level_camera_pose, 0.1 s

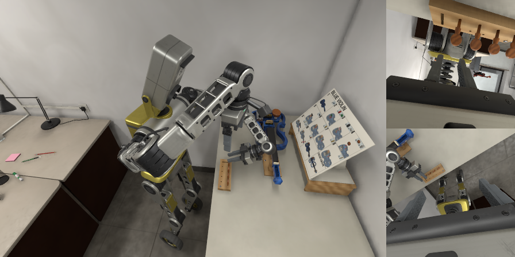R 95 436 448, 0 100 0, -47 0 -88, 110. L 130 828 676, -87 47 16, -18 0 -98, 31. Base. Camera 931, -6 66 75, 100 9 0
R524609362500600500453500412110 L533707419413547516482500402031 B500500500

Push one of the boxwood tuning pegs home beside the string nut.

L533709419
